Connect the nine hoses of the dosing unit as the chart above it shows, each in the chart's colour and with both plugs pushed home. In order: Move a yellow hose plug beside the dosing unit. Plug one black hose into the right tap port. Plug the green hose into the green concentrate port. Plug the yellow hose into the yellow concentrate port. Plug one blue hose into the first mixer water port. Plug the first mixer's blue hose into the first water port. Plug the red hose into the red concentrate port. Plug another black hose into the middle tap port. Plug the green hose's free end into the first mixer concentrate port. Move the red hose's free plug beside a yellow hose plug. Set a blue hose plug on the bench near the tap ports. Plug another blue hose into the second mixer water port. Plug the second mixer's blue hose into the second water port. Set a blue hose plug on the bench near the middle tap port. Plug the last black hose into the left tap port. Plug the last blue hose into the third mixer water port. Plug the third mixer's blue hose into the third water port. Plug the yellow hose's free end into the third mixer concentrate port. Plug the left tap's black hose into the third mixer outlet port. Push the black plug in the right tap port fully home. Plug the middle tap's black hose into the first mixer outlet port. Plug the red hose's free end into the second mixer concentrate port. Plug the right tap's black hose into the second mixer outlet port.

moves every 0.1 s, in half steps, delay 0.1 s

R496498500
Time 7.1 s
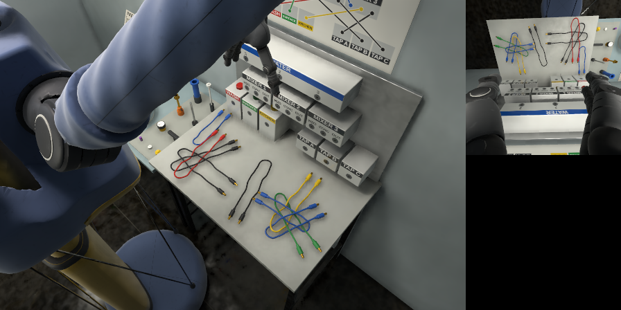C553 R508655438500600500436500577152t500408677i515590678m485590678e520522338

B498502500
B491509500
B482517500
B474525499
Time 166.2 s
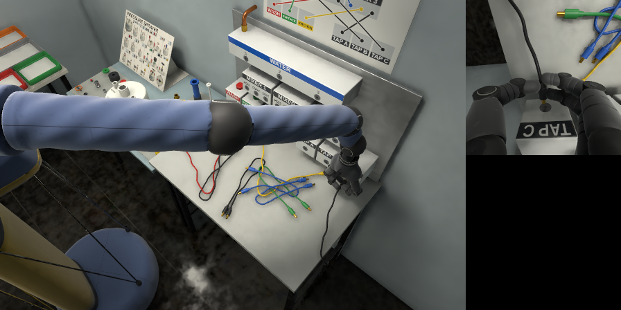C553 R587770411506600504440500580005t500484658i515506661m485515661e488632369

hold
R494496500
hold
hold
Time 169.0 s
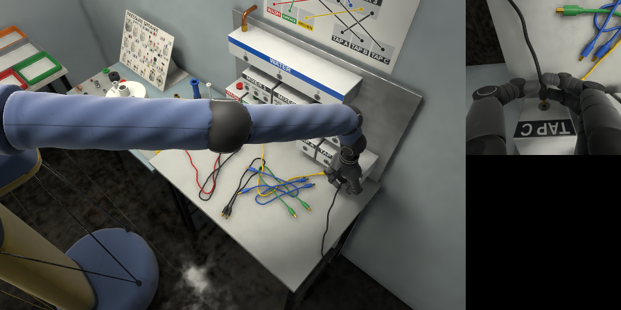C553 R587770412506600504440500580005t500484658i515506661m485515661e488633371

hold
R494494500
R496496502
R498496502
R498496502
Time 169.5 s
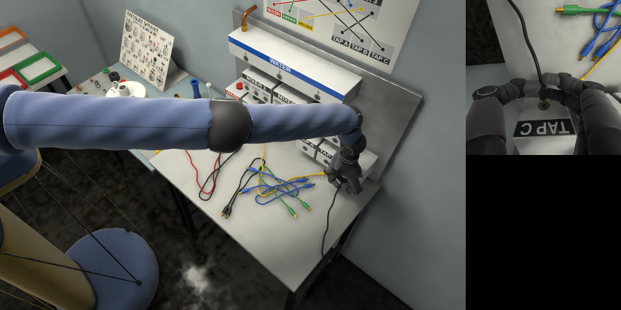C553 R587770413506600504440500580005t500484658i515506661m485515661e488633372

R496494502
R496494502
R498494502
hold
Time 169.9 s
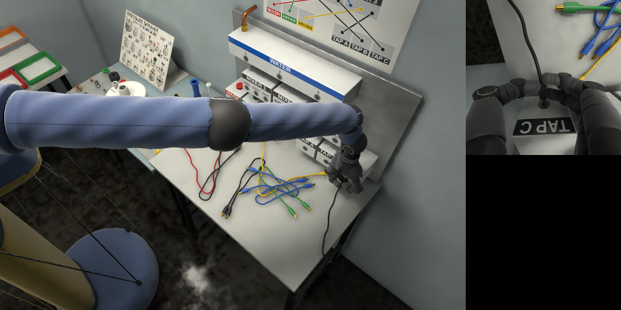C553 R588770413506600504440500580005t500484658i515506661m485515661e487634373

R494494500t500510495i500492495m500490494
Rm500489494
hold
hold
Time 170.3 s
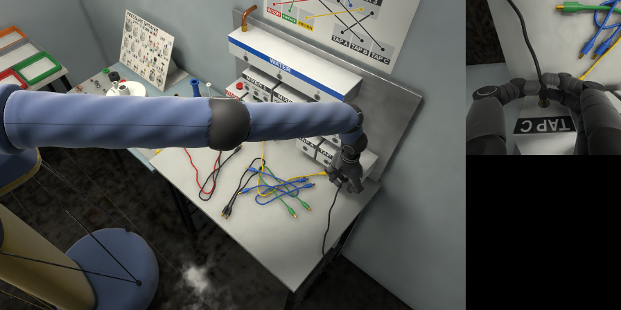C553 R588769413506600504440500580004t500484658i515506660m485515661e487634374

hold
hold
Rt500509495m500490495
Rt500508496i500494496m500491496
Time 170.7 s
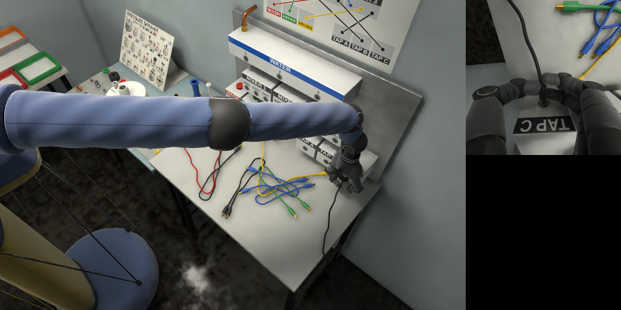C553 R588769413506600504440500580004t500484658i515506660m485515661e487634374

R496496500
hold
R496496502t500509496i500493496
Rt500510495i500492495m500490495
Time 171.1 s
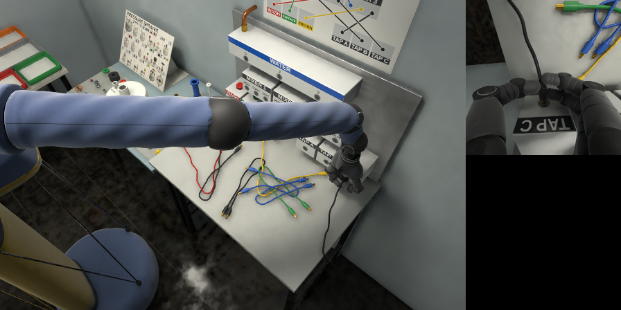C553 R588769413506600504440500580005t500484658i515506661m485515661e487634374

R496498500t500511494m500489494
R496498498t500510495m500490495
Rt500511494m500489494
R496496500i500491494
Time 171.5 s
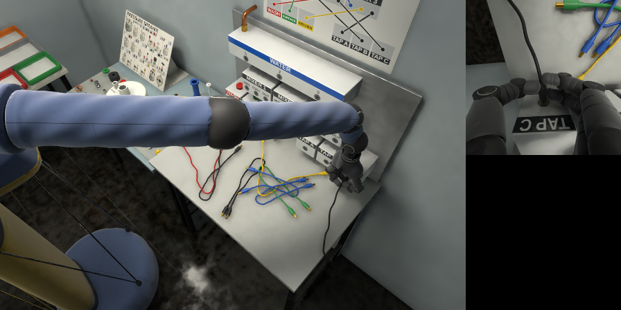C553 R589770414506600505440500580004t500484658i515506661m485515661e487635375

hold
hold
hold
R496498500
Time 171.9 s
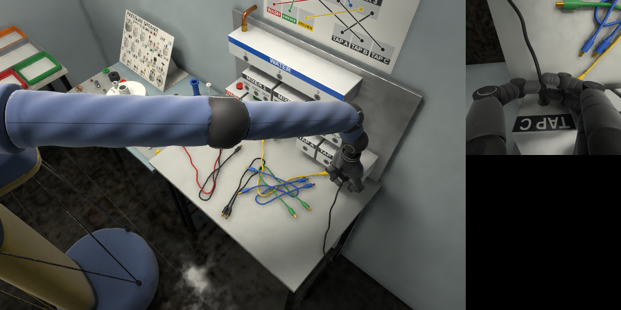C553 R589769414507600505440500580004t500484658i515506660m485515661e487635376

hold
hold
R492496498
R492496496
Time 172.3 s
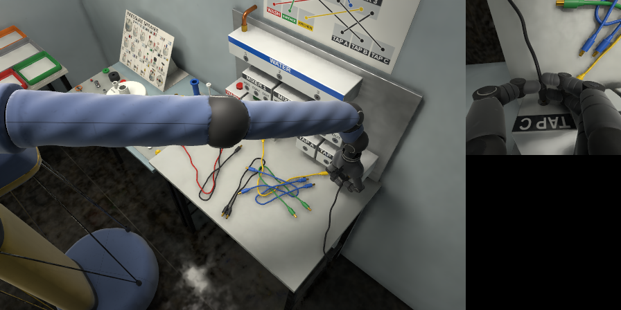C553 R589770414507600505440500580004t500484658i515506660m485515661e487635376

R494498496i500492495m500489495
R496498498t500508496i500494496m500491496
R496496502t500509496i500493496m500490496
R496496502t500510495i500492495m500489495
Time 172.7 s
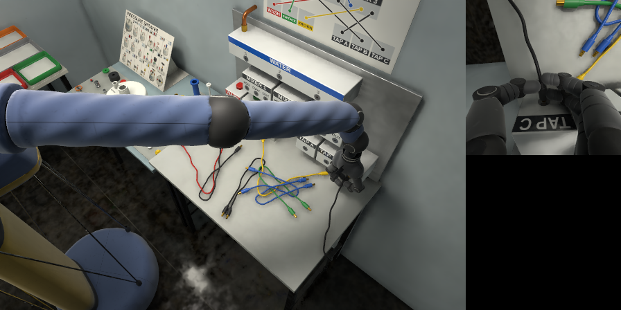C553 R589770414507600505439500580004t500484658i515506660m485515661e487635377

R496496502t500511494i500491494m500488494
R496496502500500500500
R496496502502498498500
R496496502
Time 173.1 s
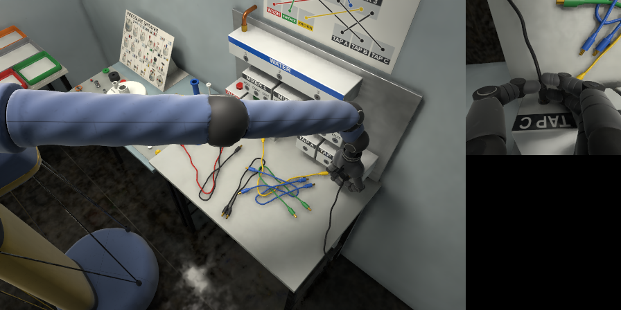C553 R590770415506600505439500580004t500484658i515505660m485515661e487636378

R498494502502498498500
hold
R498494504500500498500
R498494506500500496500
